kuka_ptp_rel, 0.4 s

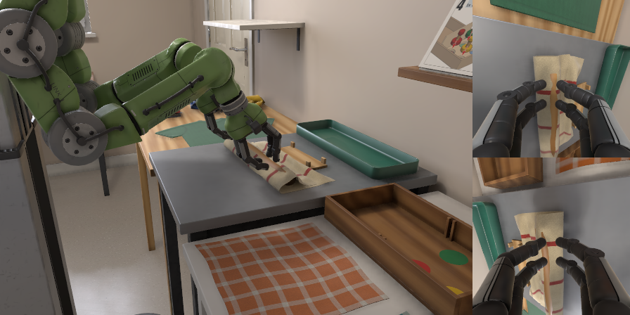R joints -16 -35 43 104 142 101 -19, 451 -123 68, 48 2 -88, -87 -4 -48, 14, tips 18 -15 147, 18 15 147, -18 15 147, -18 -15 147. L joints -20 -24 23 118 134 109 -15, 443 116 71, 49 2 -87, 87 4 49, 15, tips 18 15 147, 18 -16 147, -18 -15 147, -18 15 146. Torso joints 758. Base. Camera 106 -950 414, 29 89 -36, 95 -32 -2

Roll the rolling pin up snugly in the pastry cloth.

R: PTP_REL {A1 0.93, A2 2.14, A3 1.76, A4 -3.20, A5 -0.83, A6 4.26, A7 -3.41}
R: GRIP(20.7)
R: SET_thumb({thumb_x 0.0, thumb_y -5.0, thumb_z -0.5})
R: SET_index({index_x 0.0, index_y 4.5, index_z 0.1})
R: SET_middle({middle_x 0.0, middle_y 5.3, middle_z 0.1})
R: SET_ring({ring_x 0.0, ring_y -5.8, ring_z -0.2})
L: PTP_REL {A1 0.67, A2 2.03, A3 1.77, A4 -2.87, A5 -1.98, A6 5.33, A7 -3.22}
L: GRIP(21.6)
L: SET_thumb({thumb_x 0.0, thumb_y 4.4, thumb_z 0.6})
L: SET_index({index_x 0.0, index_y -5.2, index_z 0.0})
L: SET_middle({middle_x 0.0, middle_y -5.3, middle_z -0.2})
L: SET_ring({ring_x 0.0, ring_y 5.7, ring_z -0.1})
